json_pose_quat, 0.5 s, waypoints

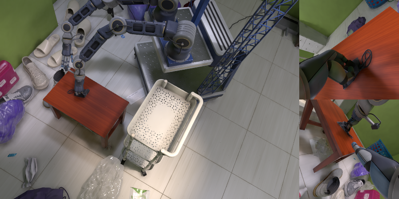R 830 -99 373, 2 10 -99, 36 93 10, 27, tips 47 87 62, 22 122 80, 4 131 84, -14 118 87. L 813 149 365, -1 -3 -100, -27 -96 4, 0, tips 13 -32 90, 16 -43 91, 5 -38 52, -8 -36 47. Camera 794 878 1842, -25 -35 -90, -95 28 16
{"right": {"position": [0.830, -0.099, 0.373], "rotation": [0.002, 0.181, 0.982, 0.053], "gripper": 0.027, "thumb": [0.047, 0.087, 0.062], "index": [0.022, 0.122, 0.080], "middle": [0.004, 0.131, 0.084], "ring": [-0.014, 0.118, 0.087]}, "left": {"position": [0.813, 0.149, 0.365], "rotation": [0.017, 0.991, -0.134, -0.002], "gripper": 0.000, "thumb": [0.013, -0.032, 0.090], "index": [0.016, -0.043, 0.091], "middle": [0.005, -0.038, 0.052], "ring": [-0.008, -0.036, 0.047]}}

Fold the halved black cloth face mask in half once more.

{"right": {"position": [0.830, -0.098, 0.373], "gripper": 0.026, "middle": [0.004, 0.130, 0.085], "ring": [-0.014, 0.121, 0.082]}, "left": {"rotation": [0.018, 0.991, -0.135, -0.004], "thumb": [0.016, -0.042, 0.085], "index": [0.018, -0.035, 0.086], "middle": [0.005, -0.037, 0.053]}}
